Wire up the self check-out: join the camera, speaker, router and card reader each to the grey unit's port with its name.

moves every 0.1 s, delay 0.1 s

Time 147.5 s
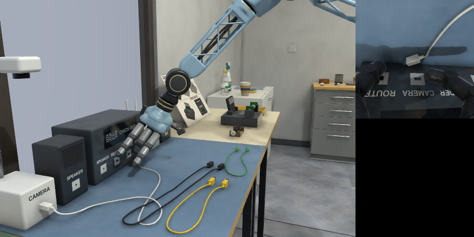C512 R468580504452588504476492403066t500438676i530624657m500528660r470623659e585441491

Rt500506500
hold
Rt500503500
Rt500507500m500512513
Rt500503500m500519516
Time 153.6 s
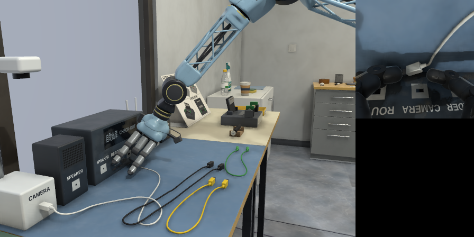C512 R465586504453588506471491405037t500468658i530622659m500529660r470622659e579444488

Rt500505500m500495500
Rt500509500m500491500
Rt500511500m500489500r500503497
Rt500510500m500495500
Rm500495500
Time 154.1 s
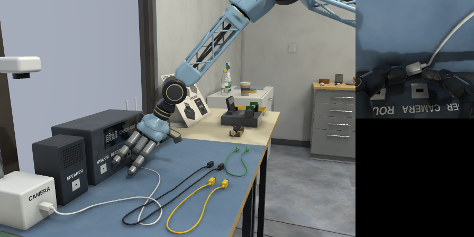C512 R465586504453588506471491405017t500478658i530621660m500519660r470621660e579444488

Rt500497499m500497499r500503497
Rt500498498i500500499m500494497r500501499
Rt500500498i500498501m500493497r500499501
Ri500497503m500494498r500497502
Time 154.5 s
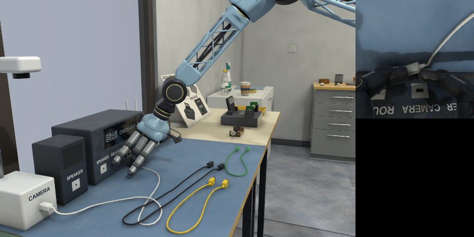C512 R465586504453588506471491405013t500478657i530619662m500515659r470619662e579444488

Rt500501501i500507494m500502502r500506495
Rt500500501
Rt500502501i500506495
Ri500503497
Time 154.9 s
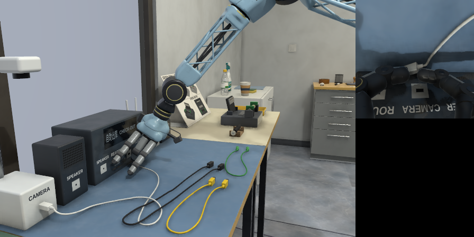C512 R465586504453588506471491405012t500480657i530624658m500515660r470623658e579444488

Ri500501499
Ri500501499
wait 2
R500500499
hold
R500501498
